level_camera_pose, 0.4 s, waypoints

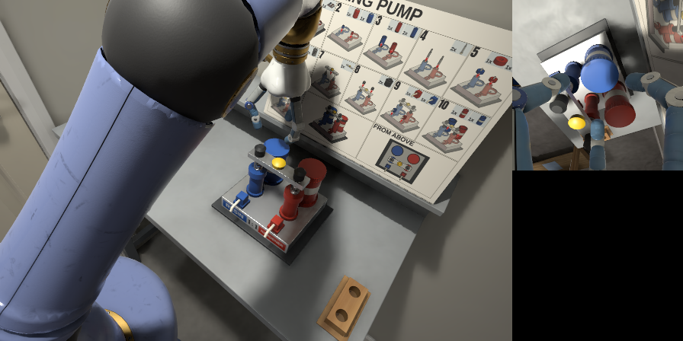R 79 381 492, 1 100 0, 100 -1 -6, 69, tips 0 -42 146, 37 22 146, -37 21 146. Base. Camera 589, 6 73 68, 100 -8 0
R520595373501600500600499494069t500500500i500500500m500500500 B500500500

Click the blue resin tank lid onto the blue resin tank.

R509587372501600500600499506069
